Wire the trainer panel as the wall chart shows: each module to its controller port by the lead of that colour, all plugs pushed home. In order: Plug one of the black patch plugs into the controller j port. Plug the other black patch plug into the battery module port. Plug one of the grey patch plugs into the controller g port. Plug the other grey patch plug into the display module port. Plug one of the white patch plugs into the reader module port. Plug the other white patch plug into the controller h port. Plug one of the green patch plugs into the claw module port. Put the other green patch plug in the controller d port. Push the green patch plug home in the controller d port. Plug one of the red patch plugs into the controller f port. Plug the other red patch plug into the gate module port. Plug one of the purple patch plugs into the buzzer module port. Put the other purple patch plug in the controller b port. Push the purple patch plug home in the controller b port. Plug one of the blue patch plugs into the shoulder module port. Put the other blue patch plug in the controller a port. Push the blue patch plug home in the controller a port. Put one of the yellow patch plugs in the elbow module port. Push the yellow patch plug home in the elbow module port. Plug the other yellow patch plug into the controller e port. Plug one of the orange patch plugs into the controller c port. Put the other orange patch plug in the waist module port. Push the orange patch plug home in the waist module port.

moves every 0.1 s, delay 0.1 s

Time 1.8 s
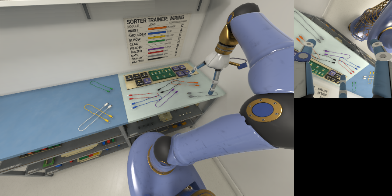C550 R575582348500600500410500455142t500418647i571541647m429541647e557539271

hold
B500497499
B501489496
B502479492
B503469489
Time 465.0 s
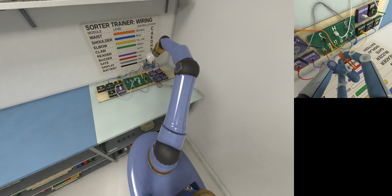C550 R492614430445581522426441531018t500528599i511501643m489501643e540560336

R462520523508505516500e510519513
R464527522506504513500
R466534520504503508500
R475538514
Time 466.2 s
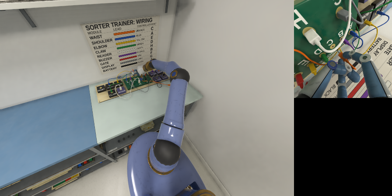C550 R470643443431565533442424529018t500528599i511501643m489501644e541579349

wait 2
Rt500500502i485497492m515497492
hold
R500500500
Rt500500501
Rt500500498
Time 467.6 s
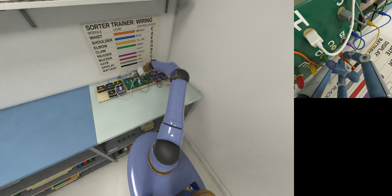C550 R470645443431564533443423529017t500527599i511501643m489501643e541580349

R498507502501500501500
R499507501
R499507500
R500506500
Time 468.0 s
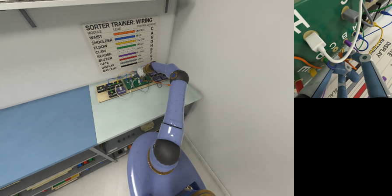C550 R469648443430563534444422528017t500527599i511501643m489501643e542583350

R500505500
R500504500
R500504500
hold
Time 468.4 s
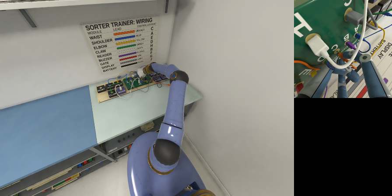C550 R469649443430563534444422528017t500527599i511501643m489501643e542584351

R500503500
hold
hold
hold
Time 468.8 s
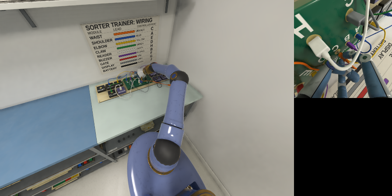C550 R469650443430563534444422528017t500527599i511501643m489501643e542584351

hold
R500501501t500500499
hold
hold
Rt500500501
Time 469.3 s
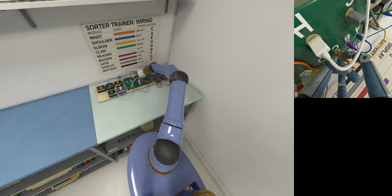C550 R469650444430563534444422528017t500527599i511501643m489501643e542584351

hold
Rt500501502
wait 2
R500503500
R501506500
R501508500
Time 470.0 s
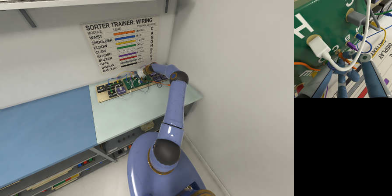C550 R469650444430563534444422528018t500528601i511501643m489501643e542585351

R501509500
R501510499
R500511499
R499511500
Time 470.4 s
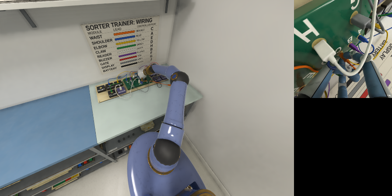C550 R470652443430563534444422528018t500528600i511503643m489504644e543585351

R499510500
R499509500
R499507500
hold
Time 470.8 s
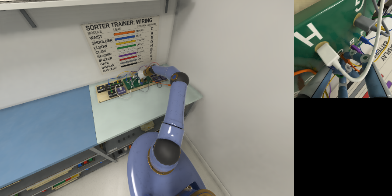C550 R470654443430563534444422528019t500528601i511504643m489505644e543586352

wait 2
R498500501
R498495501
R498495501
hold
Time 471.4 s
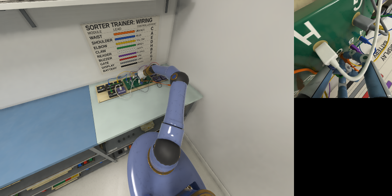C550 R470653443430563534444422528018t500528600i512501643m489503643e543586351

hold
hold
Rt500500502i506504499m494504499
Rt500500501
Rt500500498
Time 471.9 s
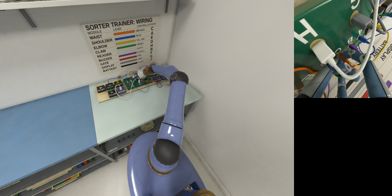C550 R470653443430563534444423528020t500528602i513500642m487502642e542586351

Rt500499497i506505500m493505500
Ri502505503m498504503
Ri498503503m501503503
Ri495501502m504500502
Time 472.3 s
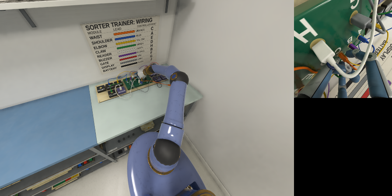C550 R470652443430563534444422528029t500527599i519507643m481508644e542585351

Rt500500501i496501502m503500502
Ri499501502
Rt500501502
Rt500501502i500501501
Rt500501503
R501498499
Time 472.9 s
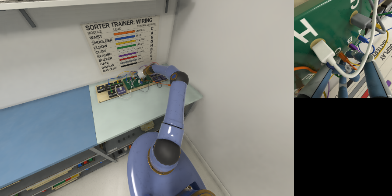C550 R470652443430563534444422528026t500528601i515508646m485508646e542585351

R509491496
R519482492
R529474490499499498500
R535470489497498495500
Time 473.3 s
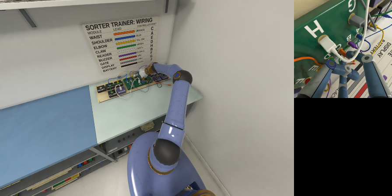C550 R475647441430563534443423528027t500528603i515509646m485509647e545582349

R533473490495497490500
R526480491493496486500
R520485492492495483500
R519487493492495482500
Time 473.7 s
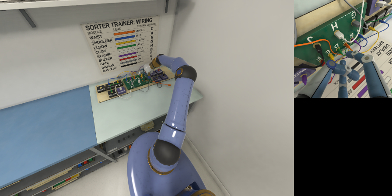C550 R488638437440575526431434531027t500529603i515509646m485508646e545572344

R519489494492496482500
R519491495492496482500
R520492496493495481500
R521493496493495481500
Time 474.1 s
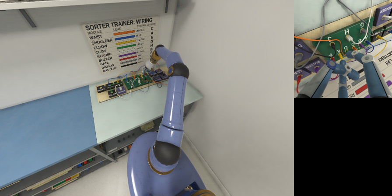C550 R496634434459590514415457532026t500528603i515509646m485508646e536570345

R521495495493495481500
R521496495494495481500
R521497495495495481500
R522499495494496481500
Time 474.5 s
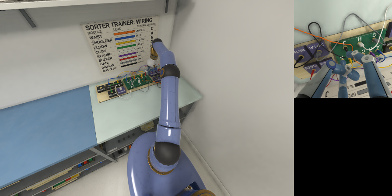C550 R506632432484599504405483527027t500529603i515509646m485508646e528574348

R522500496495496480500
R522501496495495480500
R521502496495495480500
R521504497496495481500
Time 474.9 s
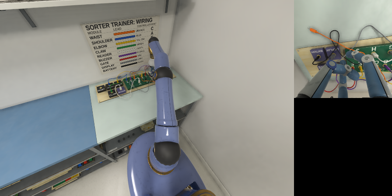C550 R516632430511599497403511521026t500528603i515509646m485508646e521579351

R521505496496495481500
R522506495496496480500
R520508496497496480500
R519509496497495480500
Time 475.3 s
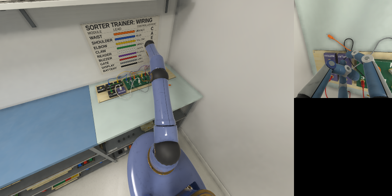C550 R526634428537593493408538514026t500529603i515509646m485508646e516581352

R518511495498495480500
R517515495498495480500
R518521496498495481500
R518527497499496482500
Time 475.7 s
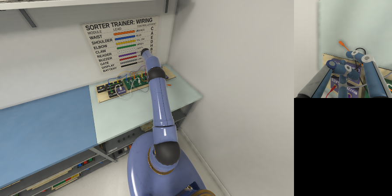C550 R535639427562579494422562506026t500529603i515509646m485508646e512579351

R514528498500497487500
R508525499500498493500
R504516499
hold
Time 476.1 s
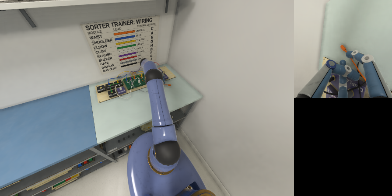C550 R540650426573568496432573503026t500529603i515509646m485508646e509583352

R500500500
hold
hold
hold
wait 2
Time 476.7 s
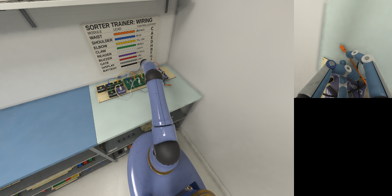C550 R540651426573568496432573503026t500529603i515509646m485508646e509583352

hold
hold
hold
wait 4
R510505501500498501500
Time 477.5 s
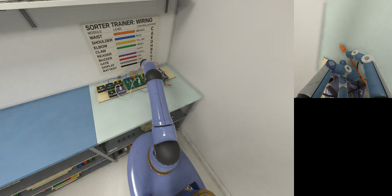C550 R540651426573568496432573503026t500529603i515509646m485508646e509583352

R520511503500497502500
R525513502500496502500
R524513500500496502500
R517512499
